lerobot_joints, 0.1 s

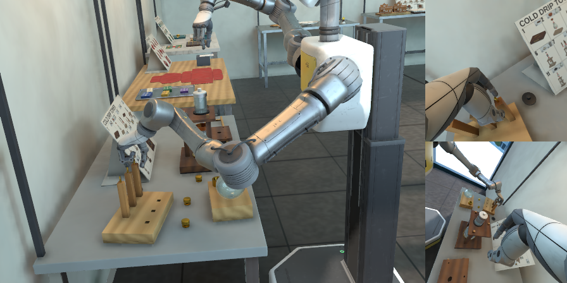R joints 90 111 -65 103 140 -83 -42, 462 -479 464, 0 0 -100, 45 89 0, 18, tips 15 27 134, 17 75 135, 7 47 80, -11 44 71. L joints 54 34 -49 98 36 -74 60, 736 77 160, 2 -17 -98, -99 11 -4, 20, tips 14 -25 134, 16 -77 135, 7 -47 80, -11 -44 71. Torso joints 656. Base. Camera 456 1425 727, 1 -94 -35, -100 2 -7
{"right_j1.pos": 90.4, "right_j2.pos": 110.6, "right_j3.pos": -65.0, "right_j4.pos": 103.3, "right_j5.pos": 139.6, "right_j6.pos": -83.1, "right_j7.pos": -42.0, "right_grip.pos": 17, "right_thumb_x.pos": 14.7, "right_thumb_y.pos": 26.9, "right_thumb_z.pos": 133.9, "right_index_x.pos": 16.7, "right_index_y.pos": 74.7, "right_index_z.pos": 135.2, "right_middle_x.pos": 6.7, "right_middle_y.pos": 47.1, "right_middle_z.pos": 79.9, "right_ring_x.pos": -10.7, "right_ring_y.pos": 43.7, "right_ring_z.pos": 71.1, "left_j1.pos": 53.5, "left_j2.pos": 34.3, "left_j3.pos": -48.9, "left_j4.pos": 98.5, "left_j5.pos": 35.8, "left_j6.pos": -73.9, "left_j7.pos": 60.2, "left_grip.pos": 20, "left_thumb_x.pos": 14.4, "left_thumb_y.pos": -25.0, "left_thumb_z.pos": 133.9, "left_index_x.pos": 16.3, "left_index_y.pos": -76.7, "left_index_z.pos": 135.1, "left_middle_x.pos": 7.0, "left_middle_y.pos": -46.5, "left_middle_z.pos": 79.9, "left_ring_x.pos": -10.7, "left_ring_y.pos": -43.8, "left_ring_z.pos": 71.4, "t1.pos": 655.6, "forward.pos": 0.0, "left.pos": 0.0, "turn_left.pos": 0.0}

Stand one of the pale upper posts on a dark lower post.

{"right_j1.pos": 90.4, "right_j2.pos": 110.6, "right_j3.pos": -65.0, "right_j4.pos": 103.3, "right_j5.pos": 139.6, "right_j6.pos": -83.1, "right_j7.pos": -42.0, "right_grip.pos": 17, "right_thumb_x.pos": 14.4, "right_thumb_y.pos": 26.5, "right_thumb_z.pos": 134.4, "right_index_x.pos": 16.4, "right_index_y.pos": 74.7, "right_index_z.pos": 135.1, "right_middle_x.pos": 6.7, "right_middle_y.pos": 47.3, "right_middle_z.pos": 80.1, "right_ring_x.pos": -10.7, "right_ring_y.pos": 43.0, "right_ring_z.pos": 70.6, "left_j1.pos": 53.3, "left_j2.pos": 34.1, "left_j3.pos": -49.0, "left_j4.pos": 98.3, "left_j5.pos": 35.4, "left_j6.pos": -73.5, "left_j7.pos": 60.2, "left_grip.pos": 20, "left_thumb_x.pos": 14.2, "left_thumb_y.pos": -24.6, "left_thumb_z.pos": 133.9, "left_index_x.pos": 16.1, "left_index_y.pos": -76.3, "left_index_z.pos": 135.1, "left_middle_x.pos": 6.9, "left_middle_y.pos": -46.6, "left_middle_z.pos": 80.1, "left_ring_x.pos": -10.7, "left_ring_y.pos": -43.8, "left_ring_z.pos": 71.5, "t1.pos": 655.6, "forward.pos": 0.1, "left.pos": 0.0, "turn_left.pos": 0.0}
